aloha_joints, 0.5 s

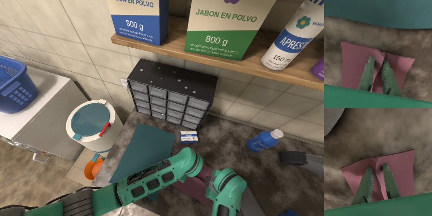R joints -16 -28 66 52 145 110 60, 415 -115 2, 0 0 -100, -98 -18 0, 23. L joints -28 -19 48 65 141 116 90, 388 28 1, 0 0 -100, 98 18 0, 18. Torso joints 441. Base. Camera 254 44 750, 41 34 -85, 64 -77 0
[-0.491, -0.331, 0.846, 1.140, 2.468, 2.025, 1.572, 0.17, -0.285, -0.489, 1.160, 0.910, 2.523, 1.918, 1.052, 0.22, 0.441, 0.000, 0.000, 0.000]

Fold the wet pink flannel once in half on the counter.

[-0.493, -0.334, 0.839, 1.141, 2.471, 2.015, 1.579, 0.06, -0.287, -0.497, 1.153, 0.915, 2.526, 1.907, 1.060, 0.04, 0.441, 0.000, 0.000, 0.000]
